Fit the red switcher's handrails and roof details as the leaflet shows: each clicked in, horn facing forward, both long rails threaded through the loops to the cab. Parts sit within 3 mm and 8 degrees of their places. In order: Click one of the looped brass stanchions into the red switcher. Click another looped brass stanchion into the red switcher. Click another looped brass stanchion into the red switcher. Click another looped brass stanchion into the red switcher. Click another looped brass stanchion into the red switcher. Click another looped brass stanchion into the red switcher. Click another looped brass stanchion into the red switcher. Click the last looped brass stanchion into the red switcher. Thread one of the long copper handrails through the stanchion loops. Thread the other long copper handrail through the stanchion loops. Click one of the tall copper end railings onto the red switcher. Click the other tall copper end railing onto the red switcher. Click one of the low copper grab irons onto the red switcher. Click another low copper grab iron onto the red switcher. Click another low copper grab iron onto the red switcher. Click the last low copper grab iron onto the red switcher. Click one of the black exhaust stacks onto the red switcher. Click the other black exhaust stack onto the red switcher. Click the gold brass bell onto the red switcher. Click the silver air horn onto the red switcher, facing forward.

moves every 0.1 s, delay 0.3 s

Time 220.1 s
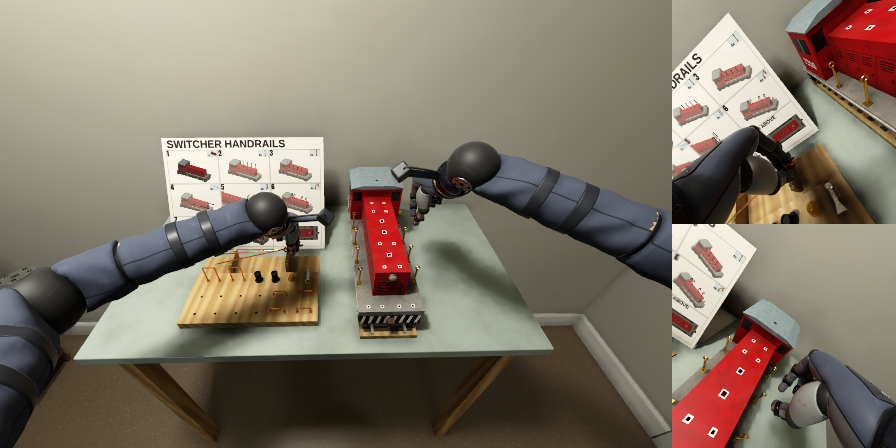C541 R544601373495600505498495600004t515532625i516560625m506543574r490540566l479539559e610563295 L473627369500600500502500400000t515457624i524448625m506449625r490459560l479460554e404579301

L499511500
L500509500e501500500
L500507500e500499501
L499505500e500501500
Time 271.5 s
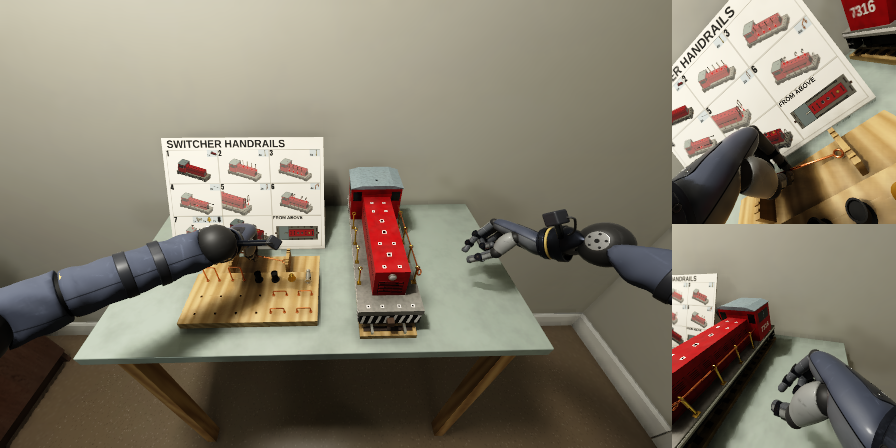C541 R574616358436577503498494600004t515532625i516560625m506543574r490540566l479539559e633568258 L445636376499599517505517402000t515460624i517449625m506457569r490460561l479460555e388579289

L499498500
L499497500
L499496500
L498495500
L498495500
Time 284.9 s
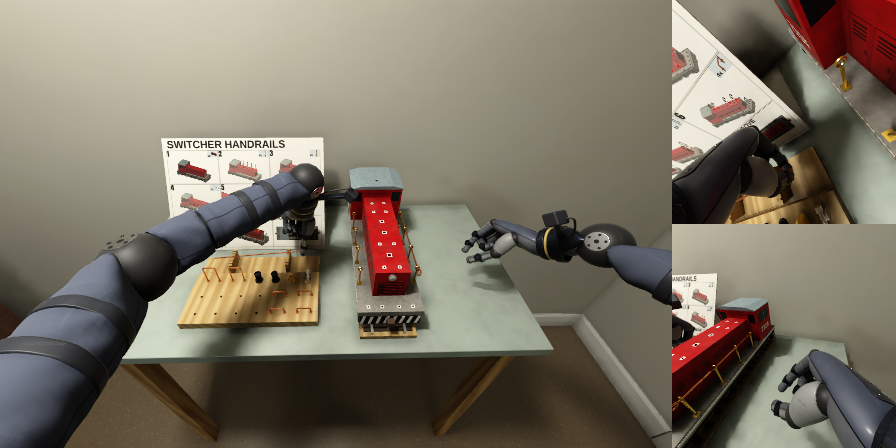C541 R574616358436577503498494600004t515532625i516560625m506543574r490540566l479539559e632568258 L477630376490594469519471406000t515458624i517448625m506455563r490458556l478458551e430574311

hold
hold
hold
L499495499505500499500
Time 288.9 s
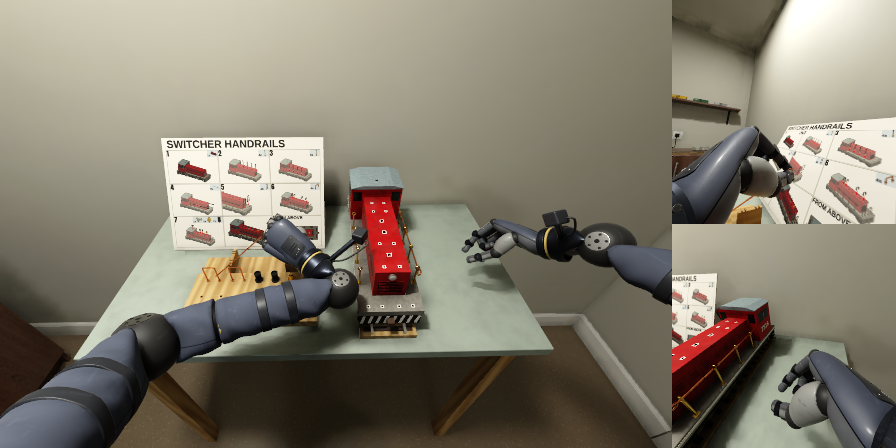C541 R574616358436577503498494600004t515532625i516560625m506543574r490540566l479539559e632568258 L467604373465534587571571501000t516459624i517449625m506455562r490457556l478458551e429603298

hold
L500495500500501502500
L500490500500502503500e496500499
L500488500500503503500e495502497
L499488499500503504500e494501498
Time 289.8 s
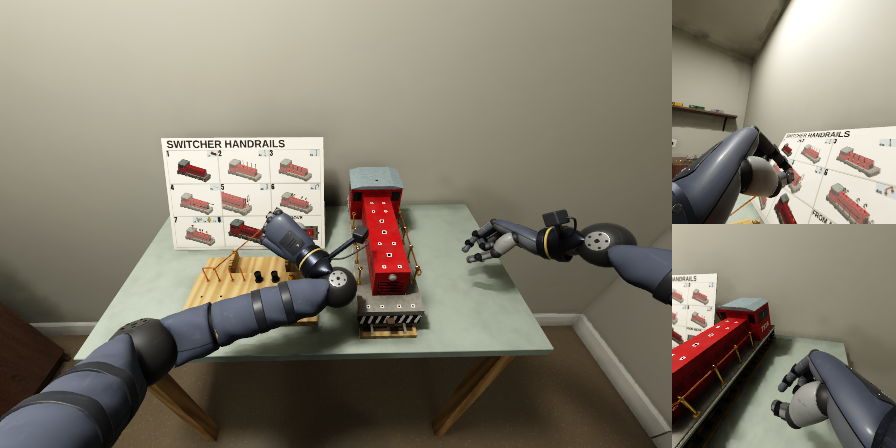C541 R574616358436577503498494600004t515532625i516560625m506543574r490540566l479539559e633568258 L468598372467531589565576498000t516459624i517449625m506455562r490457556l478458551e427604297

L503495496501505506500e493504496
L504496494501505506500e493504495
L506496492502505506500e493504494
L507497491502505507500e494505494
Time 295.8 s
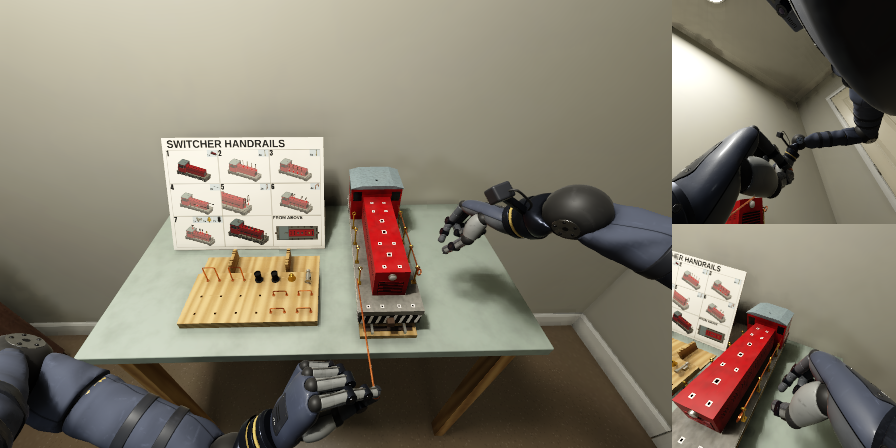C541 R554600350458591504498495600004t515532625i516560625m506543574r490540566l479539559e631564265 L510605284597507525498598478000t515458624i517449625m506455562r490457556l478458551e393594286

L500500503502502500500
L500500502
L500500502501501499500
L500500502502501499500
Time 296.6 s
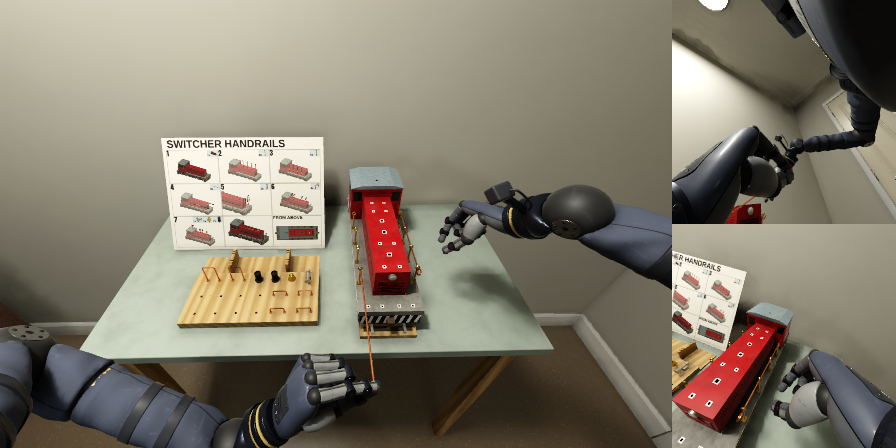C541 R554600350458591504498495600004t515532625i516560625m506543574r490540566l479539559e631564265 L510605285597505522499598482000t515458624i517449625m506455562r490457556l478458551e394593288

hold
hold
L499501500
L498502501
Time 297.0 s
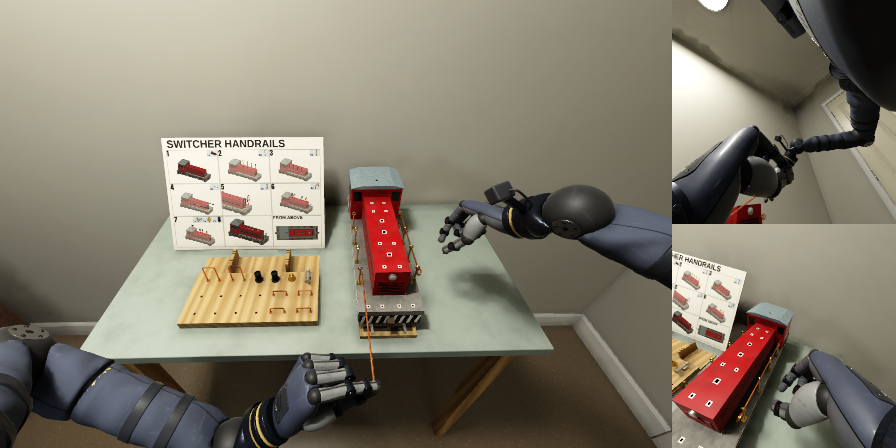C541 R554600350458591504498495600004t515532625i516560625m506543574r490540566l479539559e631564265 L510605285597505522499598482000t515458624i517449625m506455562r490457556l478458551e394593288

hold
L499501502
hold
hold
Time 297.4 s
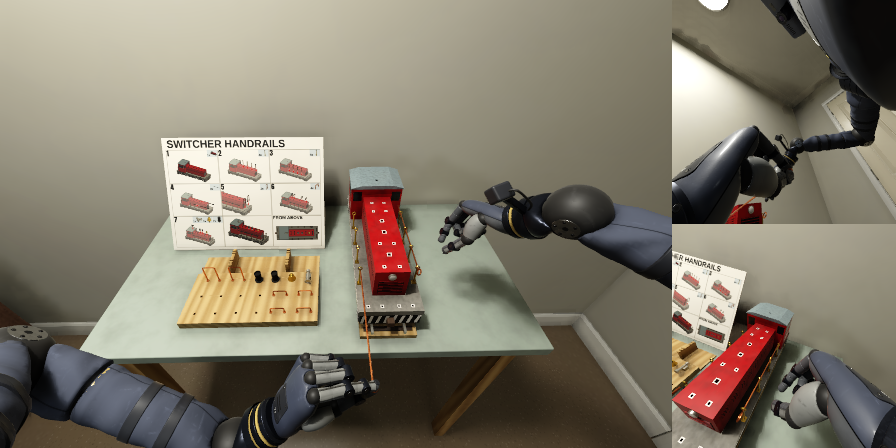C541 R554600350458591504498495600004t515532625i516560625m506543574r490540566l479539559e631564265 L510605286597505522499598482000t515458624i517449625m506455562r490457556l478458551e394593288

hold
hold
hold
L500499501
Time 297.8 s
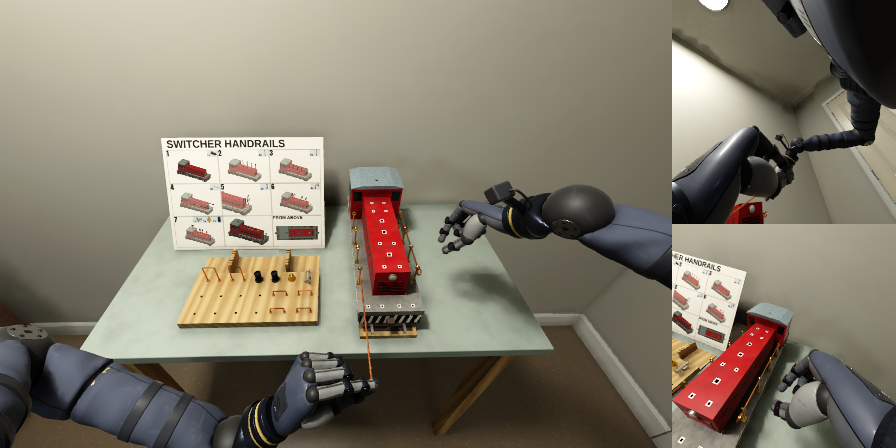C541 R554600350458591504498495600004t515532625i516560625m506543574r490540566l479539559e631564265 L510605286597505522499598482000t515458624i517449625m506455562r490457556l478458551e394592288

hold
L500499502
L500500502
L500500503
L501500503
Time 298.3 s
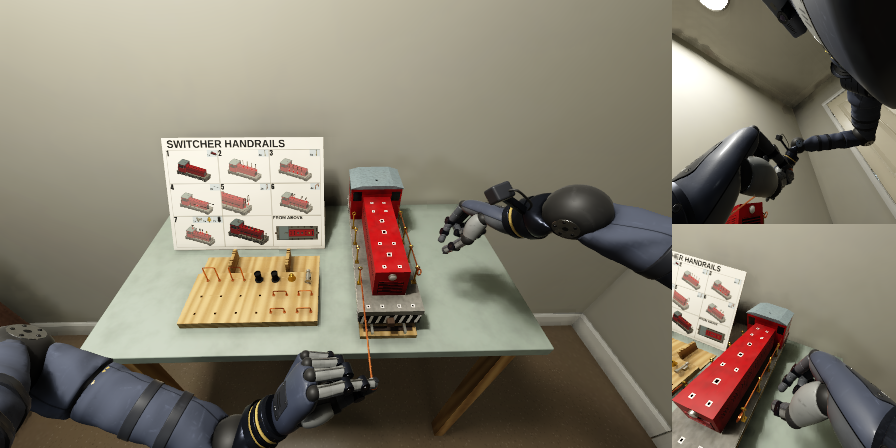C541 R554600350458590504498495600004t515532625i516560625m506543574r490540566l479539559e631564265 L510605287597505522499598482000t515458624i517449625m506455562r490457556l478458551e394592288

L501500504
L500500504
L499500504
L499501504
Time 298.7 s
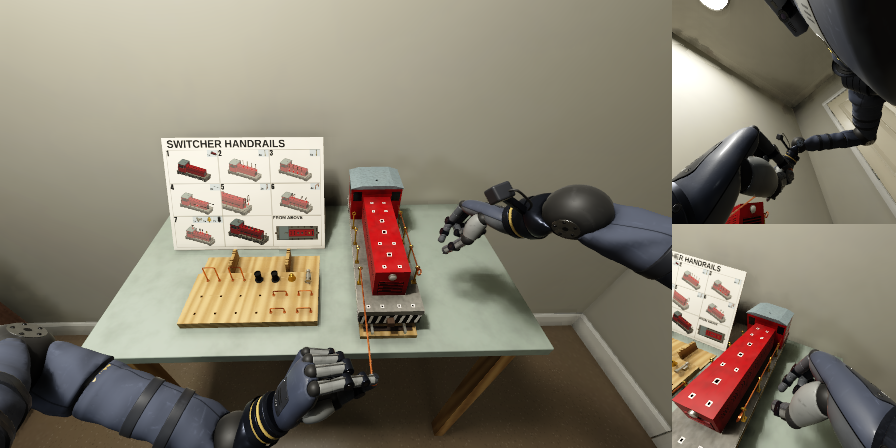C541 R554600350458591504498495600004t515532625i516560625m506543574r490540566l479539559e631564265 L510605288597505522499598482000t515458624i517449625m506455562r490457556l478458551e394592288

hold
hold
hold
hold
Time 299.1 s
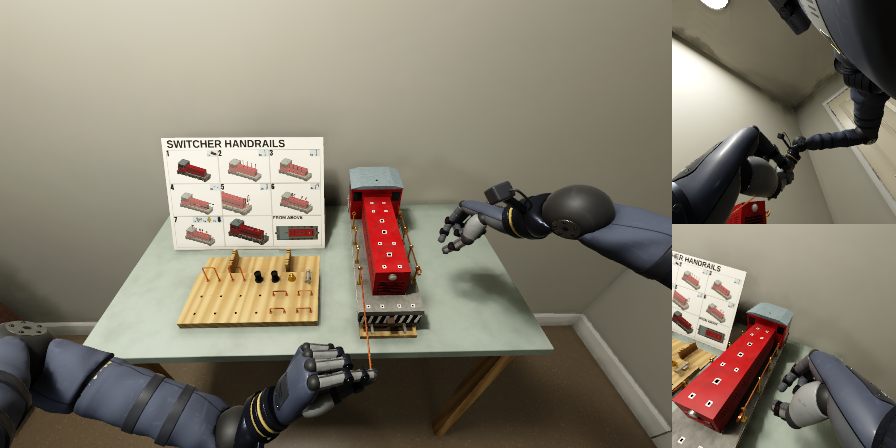C541 R554600350458591504498495600004t515532625i516560625m506543574r490540566l479539559e631564265 L510605290597505522499598482000t515458624i517449625m506455562r490457556l478458551e394591289

L500500501500500502500
L500500502501500504500e498491504
L500501503501501506500e497489504
L500501504501501507500
L500501504501501508500
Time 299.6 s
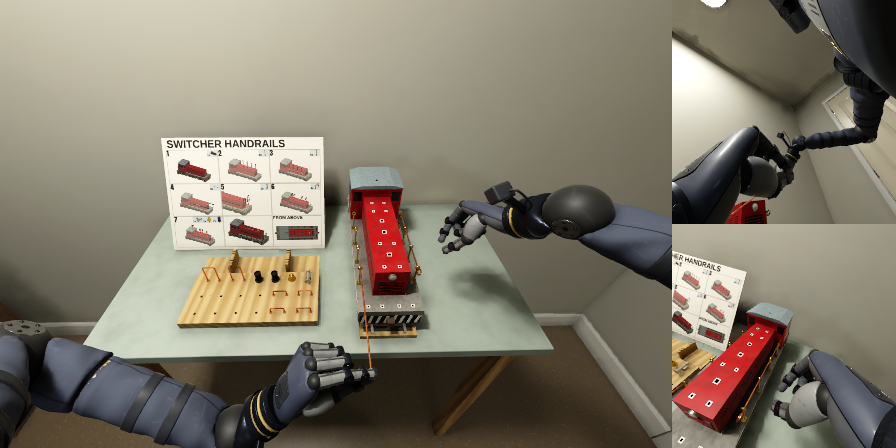C541 R554600350458591504498495600004t515532625i516560625m506543574r490540566l479539559e631564265 L510605290597508522496598483000t515458624i517449625m506455562r490457556l478458551e394590289

L500501504501501509500
L500501504501501510500t500491497
L500501504501501510500
L500501505501501511500
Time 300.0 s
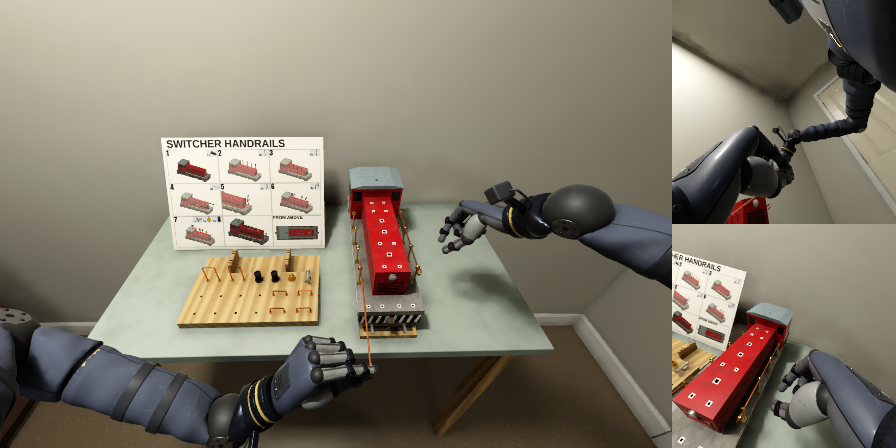C541 R554600350458591504498495600004t515532625i516560625m506543574r490540566l479539559e631564265 L510607292596521520482597485000t515458624i517449625m506455562r490457556l478458551e391585290

L500501505501501511500
L501501505501501512500
L501501505501501512500
L501501505501500512500
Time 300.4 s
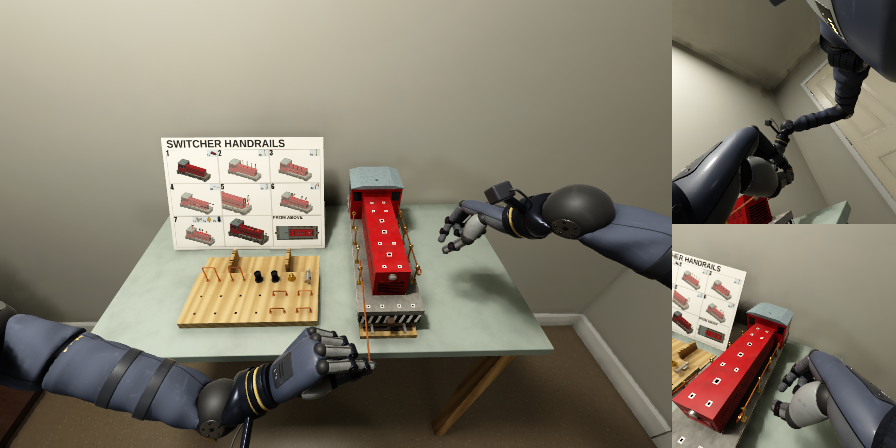C541 R554600350458590504498495600004t515532625i516560625m506543574r490540566l479539559e631564265 L510608294591535519467593486000t515458624i517449625m506455562r490457556l478458551e388578290

L501501505501500513500e497484502
L501501504501501513500e498482503
L500501504501501513500e499484502
L500501504502500512500e500485503
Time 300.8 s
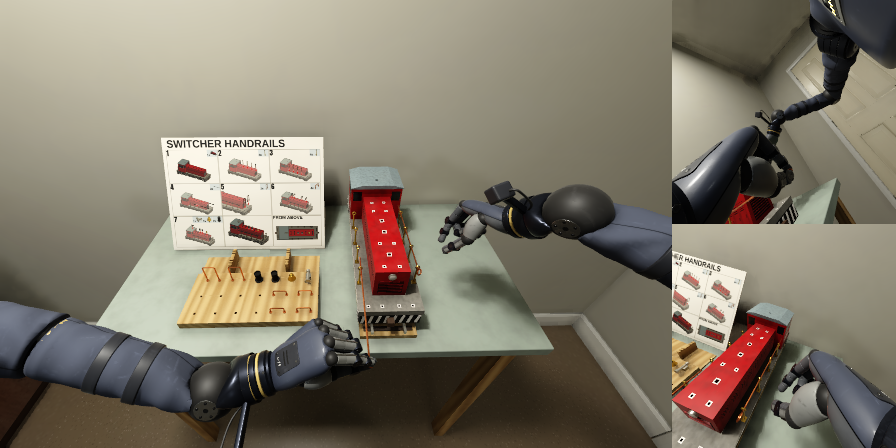C541 R554600350458591504498495600004t515532625i516560625m506543574r490540566l479539559e631564265 L510609296585550520452587488000t515458624i517449625m506455562r490457556l478458551e386572291

L501501503502500512500e503483506
L502500503501500512500
L502501503501500512500
L502501502501500512500
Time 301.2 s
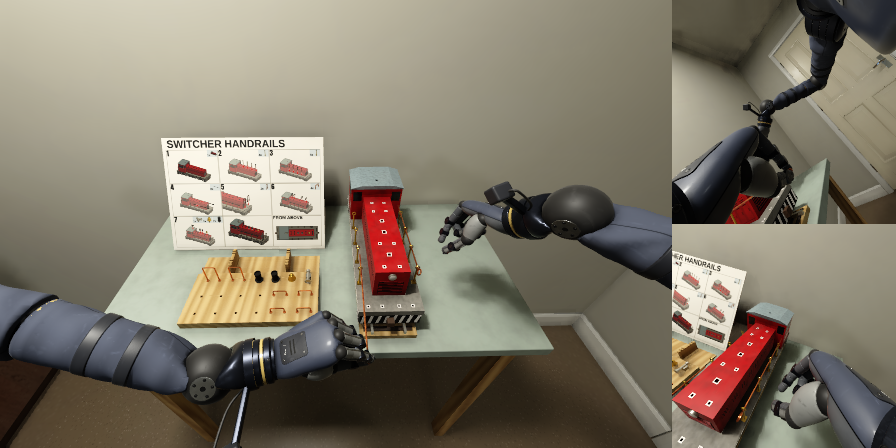C541 R554600350458591504498495600004t515532625i516560625m506543574r490540566l479539559e631564265 L510610298573566520435575490000t515458624i517449625m506455562r490457556l478458551e387565292

L501501503501499511500
L502500503501499510500
L502500502501500509500
L501501501501500508500
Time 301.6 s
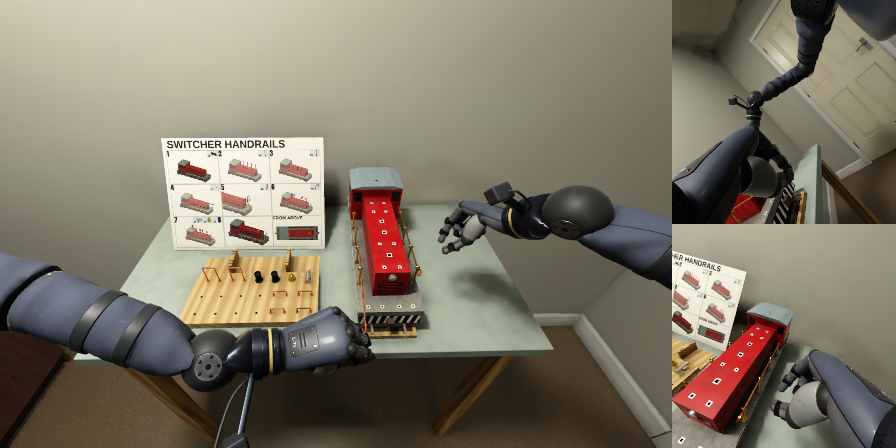C541 R554600350458591504498495600004t515532625i516560625m506543574r490540566l479539559e631564265 L510611299561577522423563490000t515458624i517449625m506455562r490457556l478458551e392554298

L500501501500499508500
L501500502500499507500
L501500501501499506500
hold
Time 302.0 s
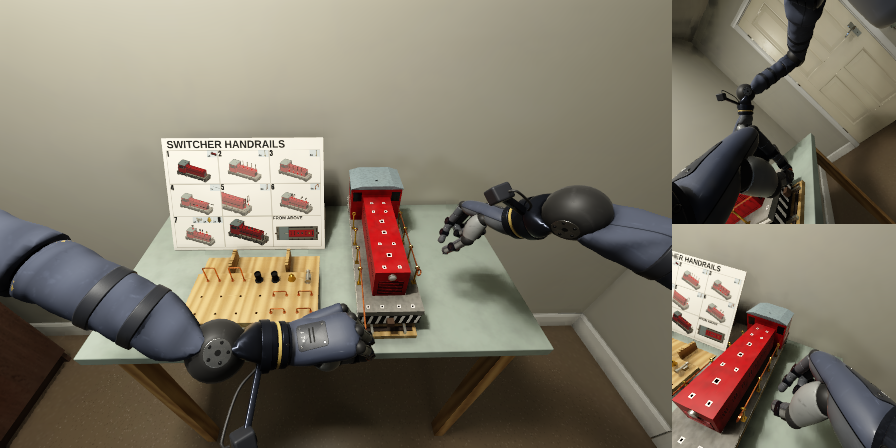C541 R554600350458591504498495600004t515532625i516560625m506543574r490540566l479539559e631564265 L510612300552582522417555491000t515458624i517449625m506455562r490457556l478458551e399542301

L500500500
hold
hold
hold
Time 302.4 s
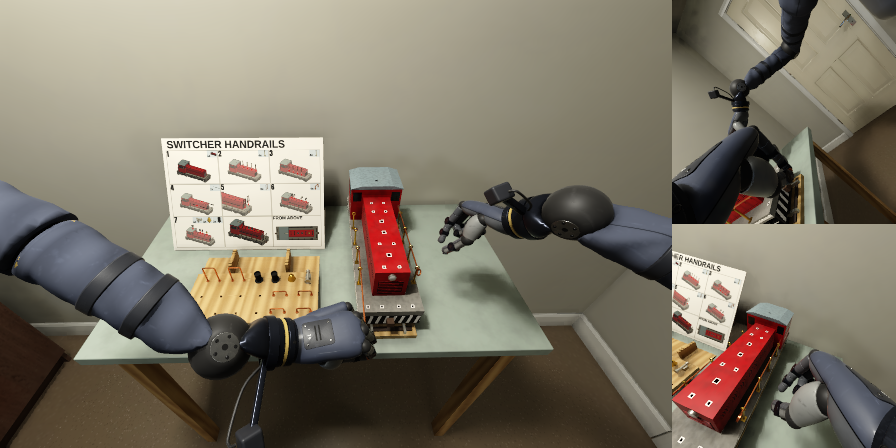C541 R554600350458590504498495600004t515532625i516560625m506543574r490540566l479539559e630564265 L510612300547585524414550490000t515458624i517449625m506455562r490457556l478458551e403537302

hold
hold
L500500500e496505499
L501500500e496507499
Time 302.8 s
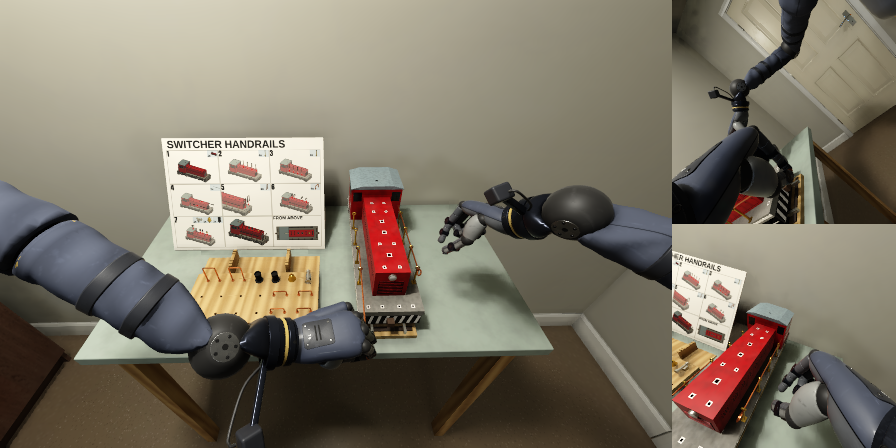C541 R554600350458590504498495600004t515532625i516560625m506543574r490540566l479539559e630564265 L510612300547585524414550490000t515458624i517449625m506455562r490457556l478458551e403537303

L502499500e497505500
L502499501e499504500
L502499501e500502501
hold
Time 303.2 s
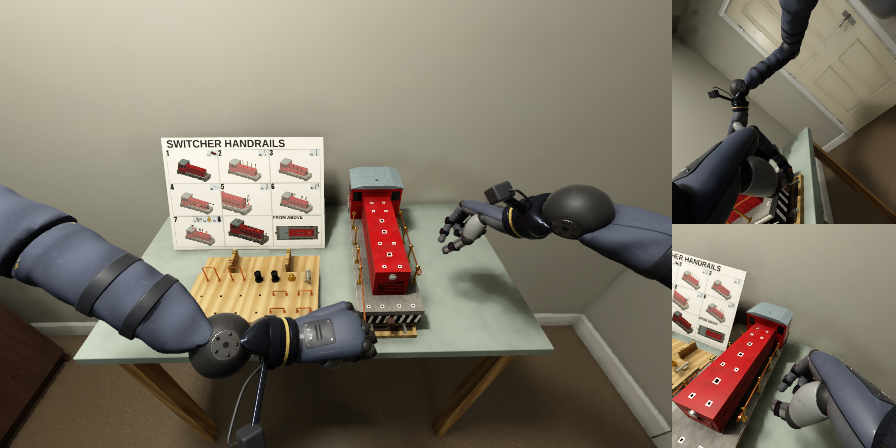C541 R554600350458591504498495600004t515532625i516560625m506543574r490540566l479539559e631564265 L511612300547585524414550490000t515458624i517449625m506455562r490457556l478458551e402539302

hold
hold
hold
hold
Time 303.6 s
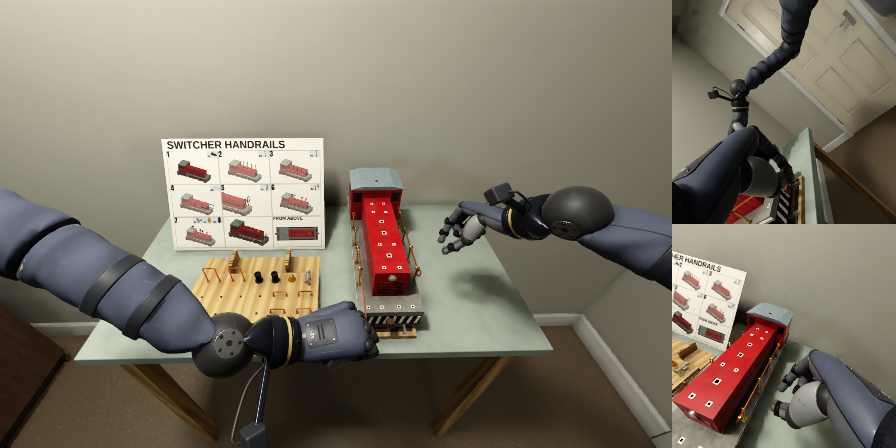C541 R554600350458590504498495600004t515532625i516560625m506543574r490540566l479539559e631564265 L511612300547585524414550490000t515458624i517449625m506455562r490457556l478458551e402540303

hold
L501500501500499500500
hold
L501500502
L501499503
L501499504
L500500504500499500500
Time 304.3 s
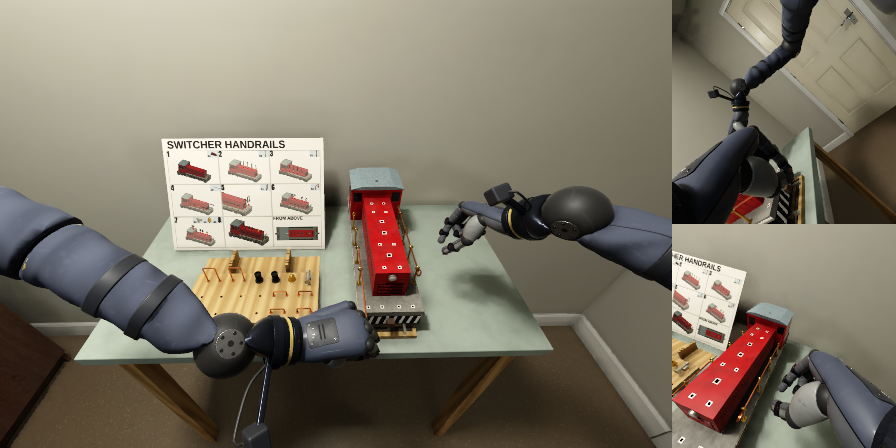C541 R554600350458590504498495600004t515532625i516560625m506543574r490540566l479539559e631564265 L512612301547585524414550489000t515458624i517449625m506455562r490457556l478458551e403540303

L499500504
L499500505
L500500508
L500500511
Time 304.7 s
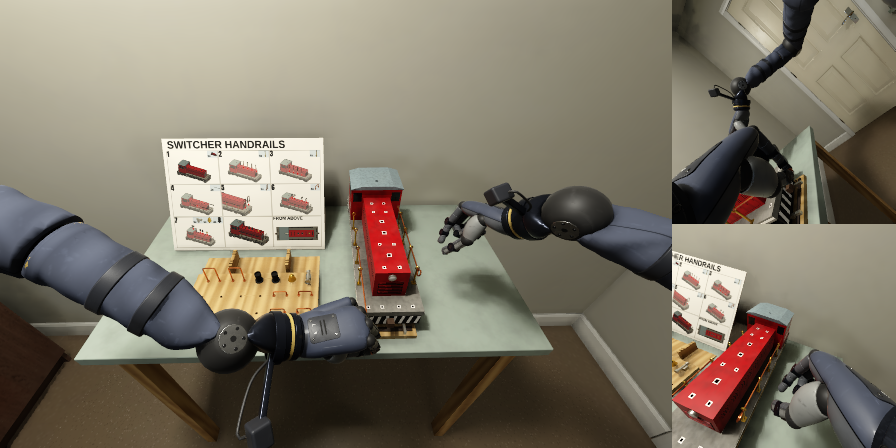C541 R554600350458591504498495600004t515532625i516560625m506543574r490540566l479539559e631564265 L512612303547585524414550489000t515458624i517449625m506455562r490457556l478458551e403540303

L500499514
L500499515
L499500517
L499500516
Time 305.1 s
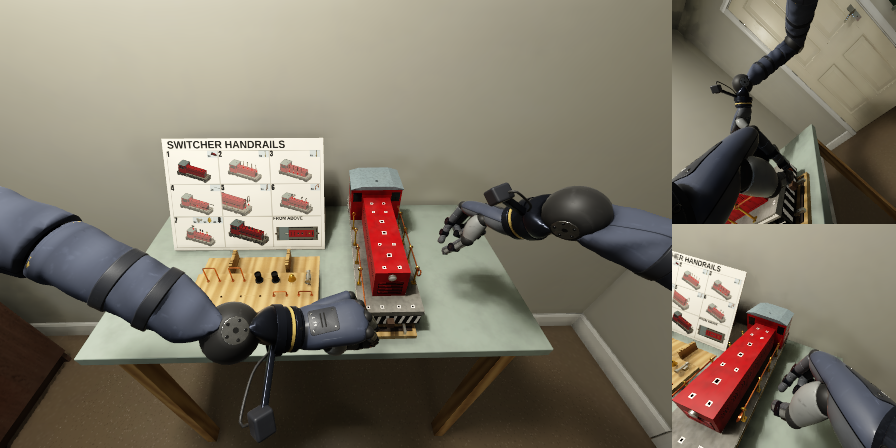C541 R554600350458590504498495600004t515532625i516560625m506543574r490540566l479539559e631564265 L512612307547585524414550489000t515458624i517449625m506455562r490457556l478458551e401541302

L499499514
L499499511e499501499
L500500508e499501499
Re500499500 L500500505e499501500
